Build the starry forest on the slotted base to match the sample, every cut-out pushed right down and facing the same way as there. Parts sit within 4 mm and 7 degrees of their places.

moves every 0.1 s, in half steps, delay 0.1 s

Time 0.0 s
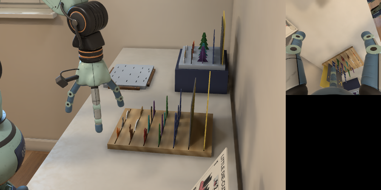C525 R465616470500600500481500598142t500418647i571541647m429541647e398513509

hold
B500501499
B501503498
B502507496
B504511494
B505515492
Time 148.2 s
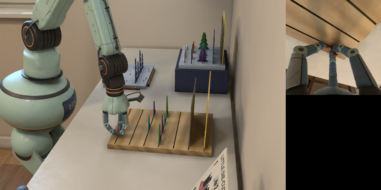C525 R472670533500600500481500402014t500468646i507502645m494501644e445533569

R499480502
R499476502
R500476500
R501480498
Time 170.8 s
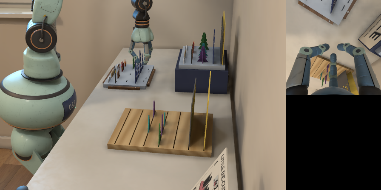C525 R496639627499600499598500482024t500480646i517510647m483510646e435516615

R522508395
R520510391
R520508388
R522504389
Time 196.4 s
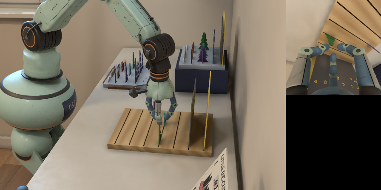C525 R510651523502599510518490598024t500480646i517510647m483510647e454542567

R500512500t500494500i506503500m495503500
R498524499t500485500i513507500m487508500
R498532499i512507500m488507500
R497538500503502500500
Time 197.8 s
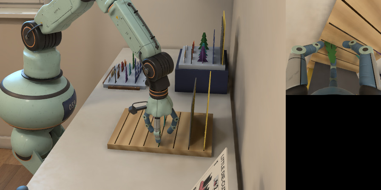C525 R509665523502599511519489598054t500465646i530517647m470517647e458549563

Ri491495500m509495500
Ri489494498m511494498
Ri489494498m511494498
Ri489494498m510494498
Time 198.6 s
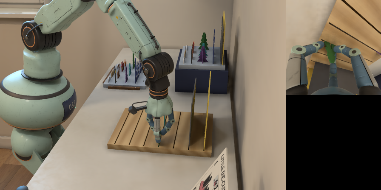C525 R509665523502599510519489598019t500465646i507504644m492504644e458549563

Ri488495493m511496495
Ri486496492m514498494
Ri483498490m516500492
R500494500i482500490m518501491
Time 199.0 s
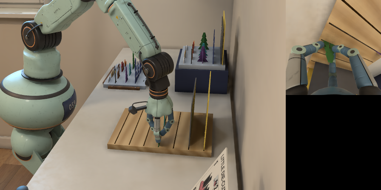C525 R509665523502599510519489598017t500465646i507501644m493501644e458549563

R500488500i481502490m519502490
R500482500
R498478499
R497476500
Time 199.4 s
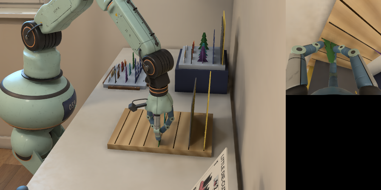C525 R509662523502599510519489598017t500465646i507504644m493504645e457547564

R499478502
R502486501
hold
hold
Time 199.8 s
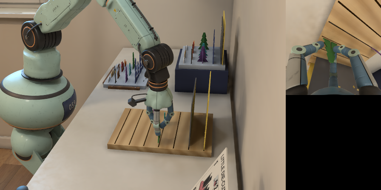C525 R509658523502599510519489598018t500465646i506504644m493504645e456545565

hold
R500482506
R502464513500502500500
R505456536500506500500
R507458562500510500500
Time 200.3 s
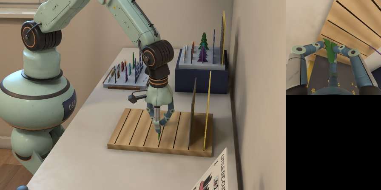C525 R509655524502599510519489598018t500465646i506504644m493504645e455543566

R508468586500514500500
R506478603500516500500
R502484610500520500500
R500486611502522501500
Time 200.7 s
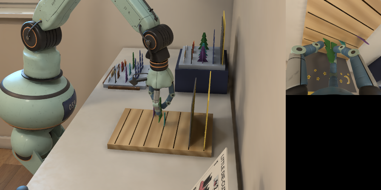C525 R511647542504599509529490595018t500465646i506504644m493504645e452533577

R501486609502524501500
R500486611500526500500
R498488609500528500500
R497488611502530501500
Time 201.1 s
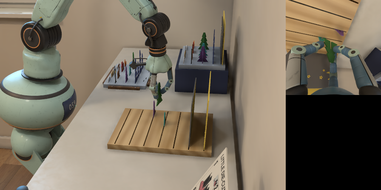C525 R511644566505600508546491588018t500465646i506504644m493504645e448526590

R495486607503532500500
R493486605503532500500
R492486604500532500500
R491486606500534500500
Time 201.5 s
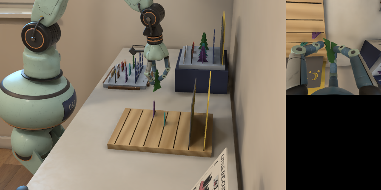C525 R510641590507600507566490575018t500465646i506504644m493504645e443521600

R490484610502534501500
R487486610502534501500
R485486609502534501500
R484484608503534500500
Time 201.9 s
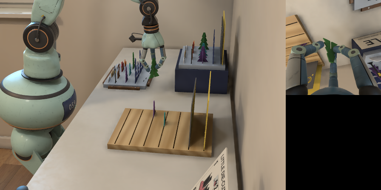C525 R508638614508600504583491555018t500465646i506504644m493504645e438518609

R482484606503534500500
R478486605502534501500
R477488607502534501500
R475488605500532500500
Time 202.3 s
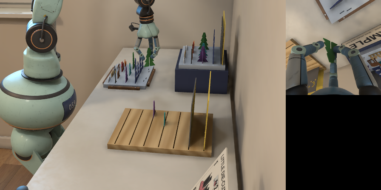C525 R503635638509600502594491532018t500465646i506504644m493504645e435516616

R472488608502532501500
R474490604502530501500
R471488604502528501500
R468486604502524501500
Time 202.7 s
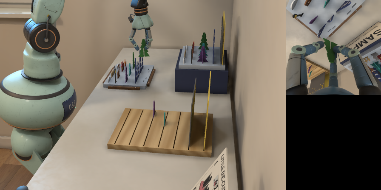C525 R498632661509600499599491509018t500465646i506504644m493504645e435517624

R465486605502522501500
R465492602502522501500
R466502597503520500500
R468514589502514501500
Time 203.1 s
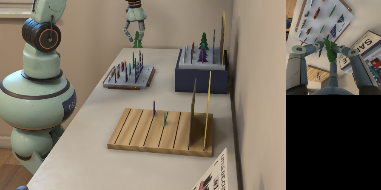C525 R490630684508600497599492491018t500465646i506504644m493504645e435519634

R475530568502510501500
R486542544
R494540522503502500500
R496532507
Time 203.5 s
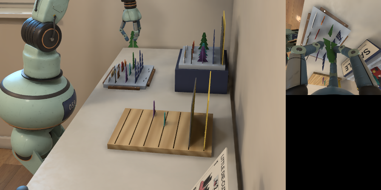C525 R485636700508600497598492483018t500465646i506504644m493504645e437524644

R499520502500500500500
R500506500
hold
hold
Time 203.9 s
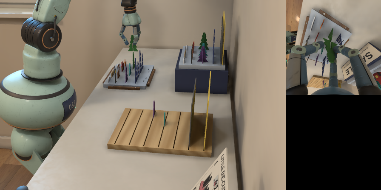C525 R485640701508600497598492482018t500465646i506504644m493504645e439526646

R500502500
R500504500
R503508500
R503510500
R500514500
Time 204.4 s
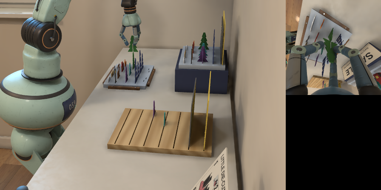C525 R485641701508600497598492482018t500465646i506504644m493504645e439526646

R500518500
R500524500
R500530500
R500532500
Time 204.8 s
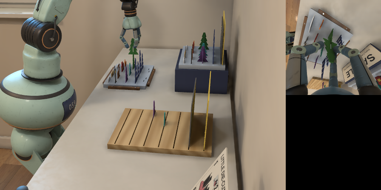C525 R485645701508600497598492482018t500465646i506504644m493504645e440528648

R500530500
R500524500
R500518500
hold
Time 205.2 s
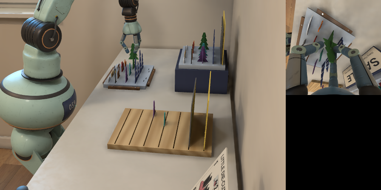C525 R485651701508600497598492482018t500465646i506504644m493504645e443530650

R500502500
hold
hold
R500508500
R500516500
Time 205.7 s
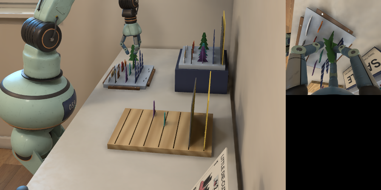C525 R485652701508600497598492482018t500465646i506504644m493504645e443531651

R500524500
R498530499500502500500
R500532500
R500528500
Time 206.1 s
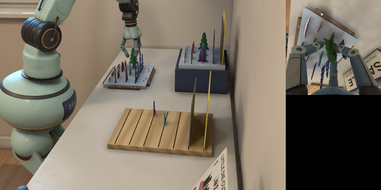C525 R485657701508600497598492482018t500465646i506504644m493504645e445533653

R500522500
R500516500
R500508500
R500504500
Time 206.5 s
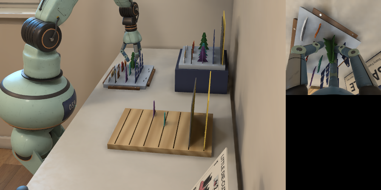C525 R485662701508600497598492482018t500465646i506504644m493504645e446536655

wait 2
Ri507504500m493504500
hold
Ri507504499m493504499
Ri507504500m493504500
